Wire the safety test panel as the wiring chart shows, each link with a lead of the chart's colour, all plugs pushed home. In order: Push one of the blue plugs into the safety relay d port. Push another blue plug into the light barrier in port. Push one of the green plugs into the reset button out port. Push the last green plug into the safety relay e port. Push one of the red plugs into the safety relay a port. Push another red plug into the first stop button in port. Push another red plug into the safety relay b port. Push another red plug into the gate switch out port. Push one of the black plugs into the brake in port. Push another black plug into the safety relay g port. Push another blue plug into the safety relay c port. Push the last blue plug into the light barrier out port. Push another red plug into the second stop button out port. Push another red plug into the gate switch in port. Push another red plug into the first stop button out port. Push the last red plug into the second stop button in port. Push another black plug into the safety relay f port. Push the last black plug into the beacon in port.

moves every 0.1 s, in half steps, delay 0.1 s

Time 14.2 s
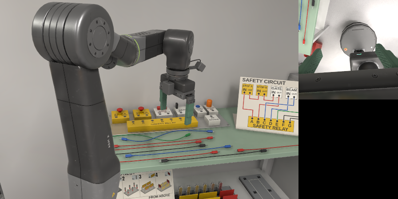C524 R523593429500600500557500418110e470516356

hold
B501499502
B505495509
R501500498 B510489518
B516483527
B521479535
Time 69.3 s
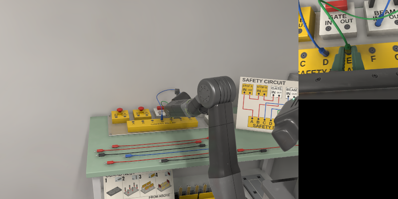C524 R536666566487571570598500517013e560578447

R502524497
R501524498
R501516498
R501504498
R502496497
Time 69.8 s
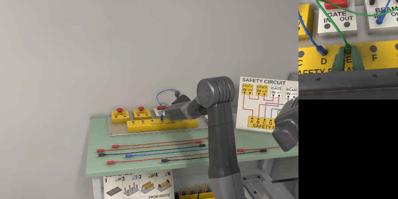C524 R536668566487570571598500518013e559579448

R502494497
hold
hold
R502494497500500500510
hold
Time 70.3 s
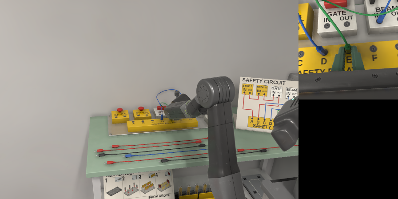C524 R536668566488571569598500517013e559579448

hold
hold
hold
hold
R500494496
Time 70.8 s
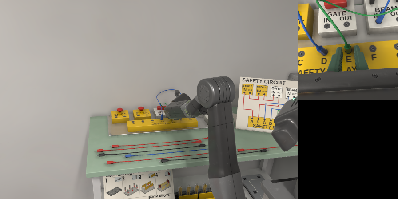C524 R536668566488571569598500517023e559579448

R502482489
R504464477501498498500
R507444465502496497500
R509430450502490489500
R510424441503484483500
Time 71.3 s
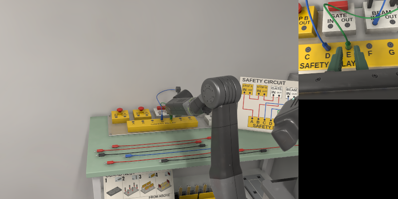C524 R537659560487571569598498520023e562576441

R513422436503478479500
R519424434503476476500
R526430434504474474500
R538442437504474474500
R546462446499476474500
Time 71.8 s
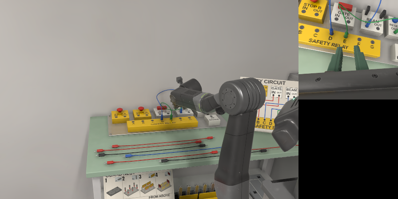C524 R542639543488571569589477540023e570570419

R545486460495478474500
R539506474489480472500
R529518487483482471500
R522524495480484472500
R521528496480486472500
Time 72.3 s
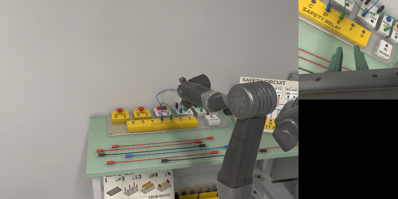C524 R552638535494580560571461559023e574569411

R522528495480486472500
R519526495480484472500
R519526495480484472500
R519526495480484472500
R522526495480484472500
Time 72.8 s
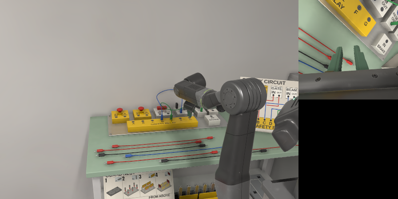C524 R558646534508589544550458575023e571570419

R522526495481484470500
R520526493481484470500
R520524493480484472500
R522524495480484472500
R521526496480484472500
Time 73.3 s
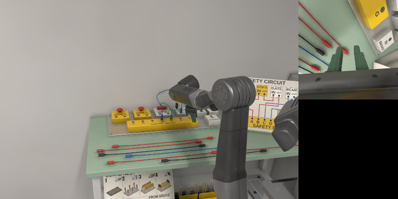C524 R563653532527591530526463589023e567572428

R520526493480484472500
R520526493480486472500
R520526493483486471500
R519526495483484471500
R520526493480484472500
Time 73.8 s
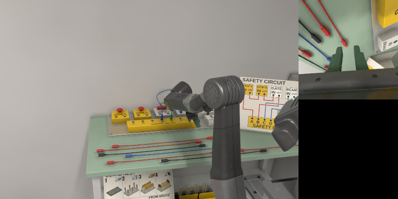C524 R569660531548586519504476597023e563575437

R519526495480484472500
R517524494480484472500
R516524496481484473500
R515520495486488477500
R511514497490492485500
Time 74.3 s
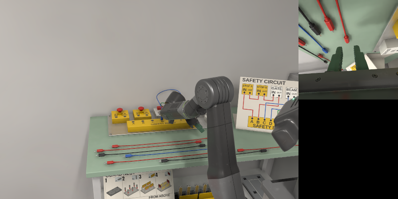C524 R573667530566574513486496599023e558578446

R507508497493494491500
hold
hold
hold
R512504500
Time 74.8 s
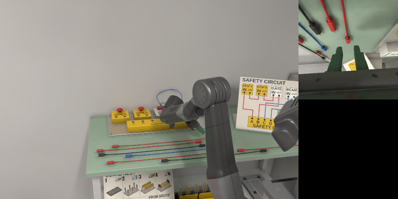C524 R574669530570571512483501598023e556580449

R527512502500502500500
R544522505500504500500
R551528505
R542530504
R525528501
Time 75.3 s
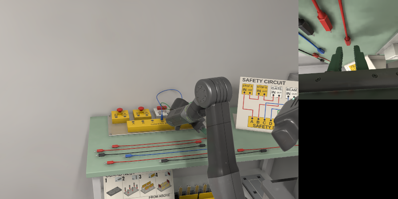C524 R584674531570571510485501599023e558581451

R512522500
R505514499
R504506498
hold
hold
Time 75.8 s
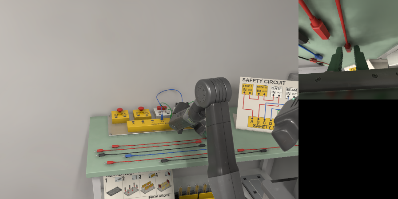C524 R586679531570571511484501599023e559582454

R501498498500502500477
hold
hold
hold
hold
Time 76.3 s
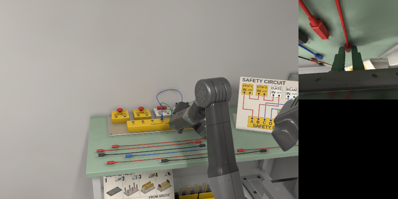C524 R586678532570571510485501599013e559582455

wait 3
R498488499
R497474498502500501500
R486458496504504505500
R473448498508508510500
R454448498511514516500
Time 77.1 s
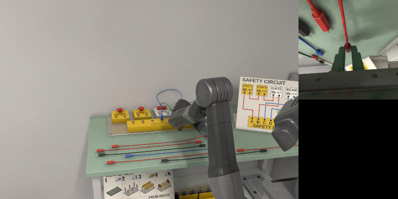C524 R585674531569571510486499599013e559580452

R439452496515518521500
R432454497518520525500
R429456497518522525500
R429458497517522526500
R428460496517522526500
